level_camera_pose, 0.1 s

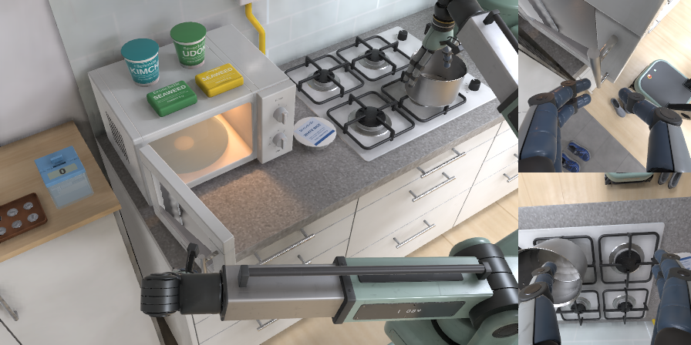R 478 892 1184, 0 100 0, -85 0 -53, 126, tips 0 -75 146, 12 74 147, -12 74 147. L -123 949 541, 18 81 55, 95 0 -30, 36, tips 0 27 145, 12 -26 147, -12 -26 146. Camera 2041, 0 74 67, 100 1 0
R619723546500600500415500447126t500500500i500500500m500500500 L469737385518581555595500470036t500500500i500500500m500500500

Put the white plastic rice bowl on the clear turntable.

L478732381507587549599499487036
